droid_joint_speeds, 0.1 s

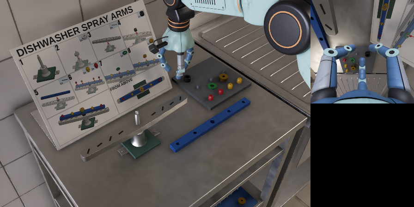R joints -12 43 57 -1 72 29, 615 137 111, 0 1 -100, 96 -28 -1, 37, tips 0 -27 146, 23 13 146, -23 13 146. Torso joints 280. Camera -116 537 775, 66 -29 -70, -42 -91 -2

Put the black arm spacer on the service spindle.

[0.24, 0.32, -0.43, 0.01, 0.11, 0.16, 0.72, 0.000, 0.000, 0.000, 0.000, 0.000, 0.000, 0.000, 0.000, 0.000, 0.000]
